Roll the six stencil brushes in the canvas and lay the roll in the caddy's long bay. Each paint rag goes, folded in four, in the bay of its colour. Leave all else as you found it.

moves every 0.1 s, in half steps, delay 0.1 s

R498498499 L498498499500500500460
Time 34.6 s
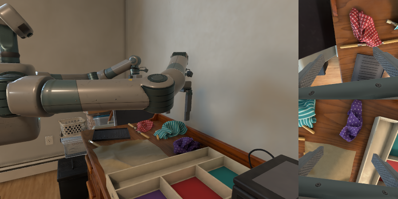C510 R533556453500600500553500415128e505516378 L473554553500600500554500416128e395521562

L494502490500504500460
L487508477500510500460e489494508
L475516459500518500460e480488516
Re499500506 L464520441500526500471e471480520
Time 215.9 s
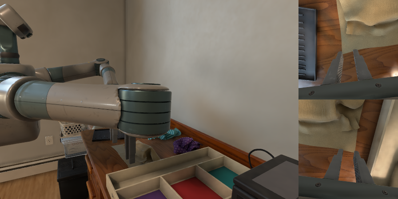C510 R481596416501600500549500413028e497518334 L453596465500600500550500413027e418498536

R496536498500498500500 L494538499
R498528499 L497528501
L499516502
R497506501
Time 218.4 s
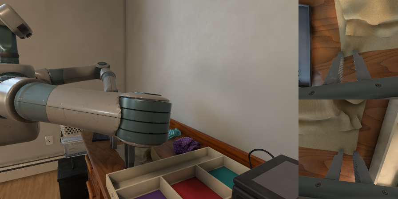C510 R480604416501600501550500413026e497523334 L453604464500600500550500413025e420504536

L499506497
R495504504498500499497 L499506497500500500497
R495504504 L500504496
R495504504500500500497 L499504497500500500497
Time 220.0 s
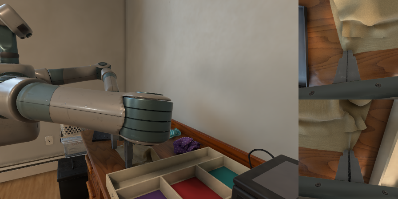C510 R479604418501600501550500413002e499523337 L454604462500600500550500413000e422505533

L498506499498500499500
R497504501499500502500
hold
hold
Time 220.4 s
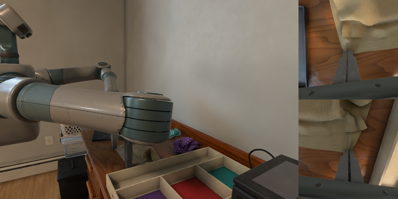C510 R479604418501600500550500413002e499523337 L454604462500600500550500413000e422505534

hold
hold
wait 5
R496494500 L496494498
R494484499 L496484495
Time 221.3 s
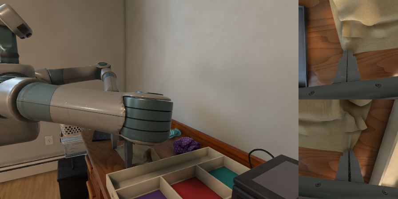C510 R479604418501600500550500413002e499523337 L454604462500600500550500413000e422505534

R494474499 L496474495500500500500
R493470501 L496470498
R495478502497500501500 L496478500
L497490501
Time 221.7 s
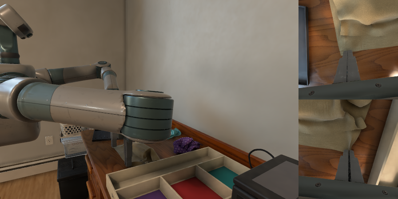C510 R478599418501600500550500413002e499521337 L454599461500600500550500413000e421502534

hold
R498498499500500500500
hold
hold
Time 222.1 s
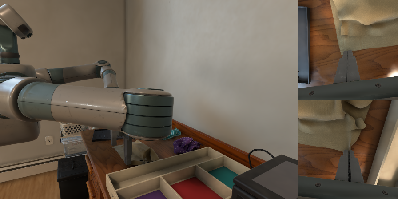C510 R478599418500600499550499413002e499521337 L454599461500600500550500413000e421502534

hold
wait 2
L503506499500500500536
L507514499
L507522499
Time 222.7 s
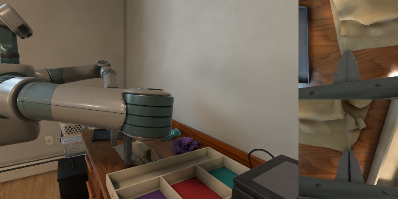C510 R478599418500600499550499413002e499521337 L454599461500600500550500413010e421502534

L504524502
L499518502
hold
hold
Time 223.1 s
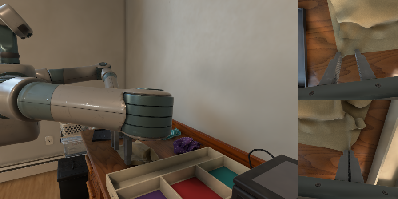C510 R478599418500600499550499413002e499521337 L455603461499600500550500413036e422505533

hold
L497500501
L497502501
L497504501
L497506501
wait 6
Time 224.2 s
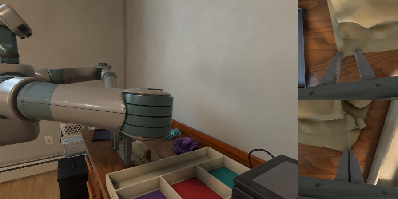C510 R478599418500600499550499413002e499521337 L455604461500600500550500413036e422505533

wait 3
L497506501500500500490
L498506499500500500490
L500504496500500500490
L501504494500500500490
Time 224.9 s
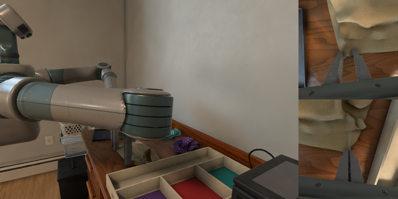C510 R478599418500600499550499413002e499521337 L456604461500600500550500413016e422505533

L501506494500500500492
L500506496500500500492
L499504497500500500493
L497504501500500500495
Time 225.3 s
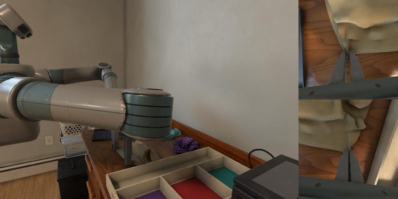C510 R478599418500600499550499413002e499521337 L456604460500600500550500413009e423505532

L497506501500500500495
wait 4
L496500500
L492498498499500502500
L490494497
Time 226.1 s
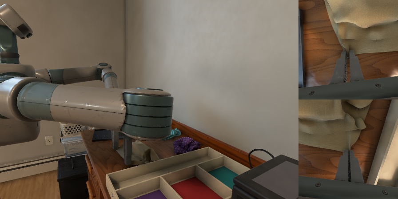C510 R478599418500600499550499413002e499521337 L456604460500600500550500413007e423505532

R497498501 L490488497
L492482498
L494480499
L496482500
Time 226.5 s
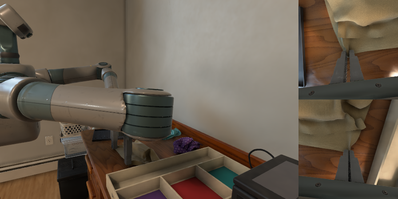C510 R478599418500600499550499413002e499521337 L455601459499600500550500413007e423504532

L496486498
hold
hold
L497498501
